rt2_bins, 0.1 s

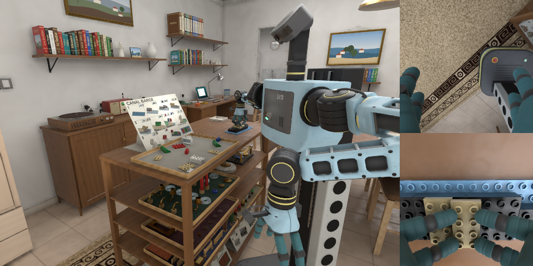R -32 -706 28, 2 0 -100, -79 -61 -1, 17, tips 19 -16 107, 19 16 107, -19 16 107, -19 -16 107. L 283 343 -1, 0 0 -100, 0 -100 0, 112, tips 19 66 131, 19 -66 131, -19 -66 131, -19 66 131. Base. Camera 544 734 421, -19 -94 -27, -98 20 -2

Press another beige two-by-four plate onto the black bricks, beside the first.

0 128 128 128 128 128 128 225 128 128 128 128 128 128 128 128 128 128 128 128 128 128 128 128 128 128 0 128 128 128 128 128 128 128 128 128 128 128 128 128 128 128
